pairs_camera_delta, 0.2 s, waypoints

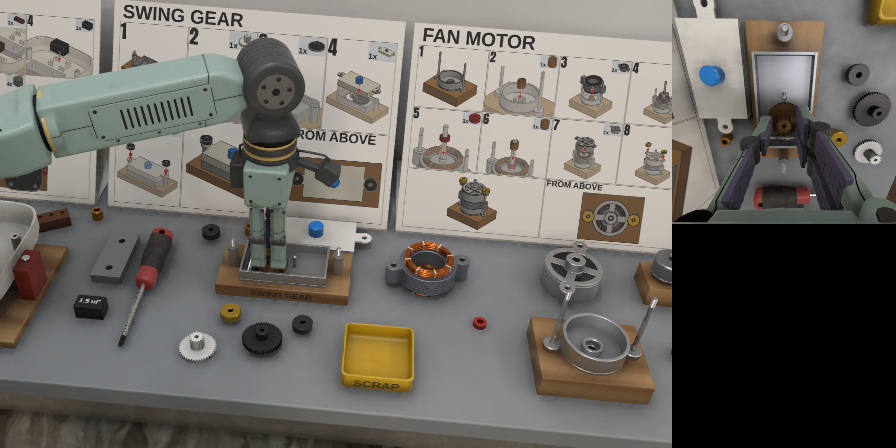R -86 29 967, -5 78 62, -8 62 -78, 27. Camera 686, 5 -78 -62

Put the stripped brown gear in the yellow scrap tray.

position x=+0 y=+3 z=+2 rotation rx=+0.1 ry=+0.1 rz=+0.0
